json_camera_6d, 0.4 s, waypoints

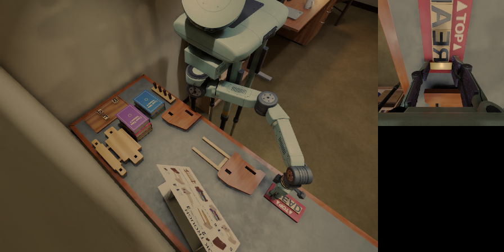R 422 317 936, 1 53 85, -67 63 -38, 47. Base. Camera 1004, -2 -53 -85
{"arm": {"position": [0.422, 0.317, 0.936], "rotation": [0.741, 0.566, -0.362, -0.671, 0.635, -0.383], "gripper": 0.047}, "base": [0.000, 0.000, 0.000]}

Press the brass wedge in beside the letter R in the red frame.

{"arm": {"position": [0.421, 0.315, 0.933], "rotation": [0.741, 0.566, -0.362, -0.671, 0.635, -0.383], "gripper": 0.060}, "base": [0.000, 0.000, 0.000]}
